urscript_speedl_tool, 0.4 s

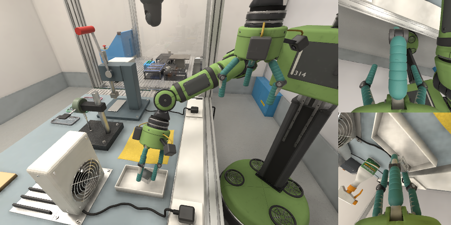R -88 402 280, -29 81 -51, 40 59 70, 41. L 177 173 332, 0 100 0, -57 0 82, 102. Camera 468, -2 55 84, 100 4 0

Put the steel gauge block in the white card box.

speedl(in_tool([0.000, 0.041, 0.058, 0.00, 0.00, 0.00]), a=5) # right
rq_move(251) # right
speedl(in_tool([0.000, 0.000, 0.000, 0.00, 0.00, 0.00]), a=5) # left
rq_move(0) # left
